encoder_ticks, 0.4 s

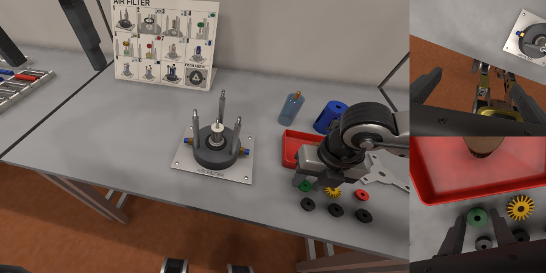R joints 82 64 -100 129 -104 79 -105, 326 -231 16, 0 0 -100, -14 -99 0, 40. L joints -16 134 43 114 -44 89 -134, 331 229 314, 0 0 -100, 0 -100 0, 110. Torso joints 406. Base. Head 5 50. Camera 117 7 425, 64 6 -77, 9 -100 0
2976,2777,913,3513,866,2948,848,40,1870,3568,2536,3344,1548,3061,526,110,406,0,0,2048,2104,2617

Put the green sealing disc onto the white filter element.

2974,2776,912,3513,864,2946,849,33,1870,3568,2536,3344,1548,3061,526,110,406,0,0,2048,2104,2616
